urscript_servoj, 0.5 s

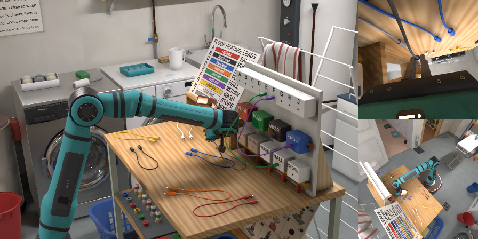R joints 19 14 95 52 81 -107, 789 -71 69, 20 75 -63, -97 26 0, 12. Camera -379 -1627 932, 50 78 -37, 83 -56 -4
servoj([0.3362, 0.2421, 1.6549, 0.9001, 1.4211, -1.8728])
rq_move(226)

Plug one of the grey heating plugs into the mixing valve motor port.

servoj([0.3178, 0.2050, 1.6566, 0.8768, 1.3875, -1.7773])
rq_move(255)
